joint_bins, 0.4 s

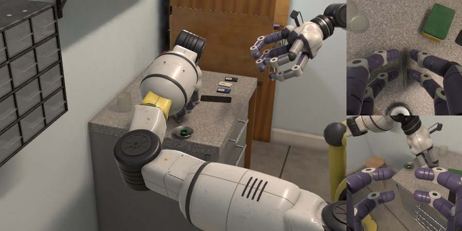R joints 87 62 -63 118 -64 49 -104, 667 -162 220, 30 85 -43, 93 -35 -5, 45, tips 29 -35 211, 29 35 210, -29 35 210, -29 -35 210. L joints 91 18 -72 82 -113 85 -49, 912 34 40, 46 -17 -87, -34 -94 0, 22, tips 29 23 235, 29 -24 235, -29 -26 235, -29 27 236. Torso joints 381. Camera -299 1109 885, 65 -59 -48, -67 -74 0

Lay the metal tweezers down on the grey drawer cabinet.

128 128 128 128 128 128 128 57 128 128 128 128 128 128 128 128 128 128 128 128 129 130 129 126 130 128 124 27 128 128 128 128 128 128 128 129 128 128 125 127 128
